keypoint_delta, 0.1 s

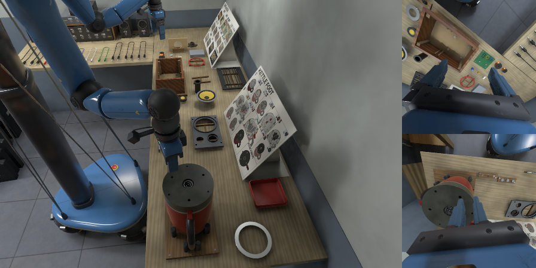R -87 588 465, 0 100 0, -37 0 93, 21. L -230 570 1340, 0 100 0, -52 0 85, 94. Base. Camera 841, 0 70 71, 100 0 0

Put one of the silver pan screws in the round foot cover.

R490503523513501508488501492 L500500500 B500500500
